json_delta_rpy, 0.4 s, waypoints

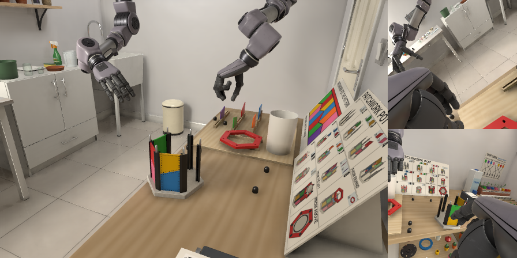R 349 12 182, -17 43 -89, 63 73 24, 96, tips 15 -12 123, 26 105 124, 5 106 125, -16 106 122, -40 102 103. L 221 347 187, 0 -1 -100, 0 100 -1, 18, tips 15 -30 124, 22 -63 125, 5 -63 125, -11 -40 65, -27 -38 59. Base. Camera 1061 560 426, -85 -34 -39, -38 92 2

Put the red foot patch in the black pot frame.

{"right": {"position": {"x": 0.8, "y": -0.1, "z": 0.3}, "rotation": {"roll": 0.0, "pitch": -0.1, "yaw": 0.0}, "thumb": {"thumb_x": -0.1, "thumb_y": 0.1, "thumb_z": 0.0}, "index": {"index_x": 0.0, "index_y": -0.1, "index_z": 0.0}, "middle": {"middle_x": 0.0, "middle_y": -0.1, "middle_z": 0.0}, "ring": {"ring_x": 0.0, "ring_y": -0.1, "ring_z": 0.0}}, "left": {"position": {"x": 0.8, "y": -0.1, "z": 0.1}, "rotation": {"roll": 0.0, "pitch": -0.1, "yaw": 0.0}, "thumb": {"thumb_x": 0.1, "thumb_y": -0.1, "thumb_z": 0.0}, "index": {"index_x": -0.4, "index_y": 0.4, "index_z": 0.1}, "middle": {"middle_x": 0.0, "middle_y": -0.1, "middle_z": 0.0}, "ring": {"ring_x": -0.1, "ring_y": 0.0, "ring_z": 0.1}, "little": {"little_x": -0.3, "little_y": -0.1, "little_z": -0.5}}, "base": {"forward": -121.5, "left": 0.9, "turn_left": 0.1}}
